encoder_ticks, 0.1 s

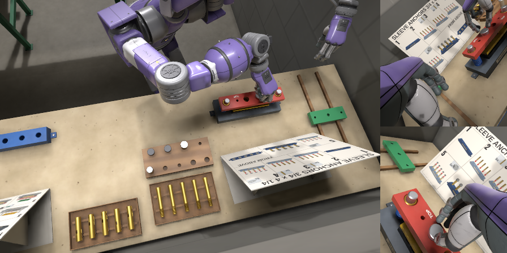R joints 142 3 -92 95 -108 85 -91, 504 135 135, 0 0 -100, 100 9 0, 18, tips 15 32 124, 24 65 126, 6 65 126, -10 40 66. L joints 130 80 -73 81 116 -83 -41, 498 424 180, 5 -5 -100, -69 72 -7, 50, tips 15 -14 124, 24 -79 125, 6 -79 125, -10 -40 66. Torso joints 330. Base. Camera 657 -340 920, -23 21 -95, 56 82 4
3666,2078,996,3125,819,3018,1010,18,15,32,124,24,65,126,6,65,126,-10,40,66,3531,2960,1212,2975,3365,1104,1583,50,15,-14,124,24,-79,125,6,-79,125,-10,-40,66,330,0,0,2048

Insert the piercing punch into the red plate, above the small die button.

3666,2075,996,3121,820,3018,1009,33,15,21,124,23,73,125,6,73,125,-10,40,66,3470,3017,1201,3052,3425,1208,1551,50,15,-15,124,24,-79,125,6,-79,125,-10,-40,65,330,0,0,2048
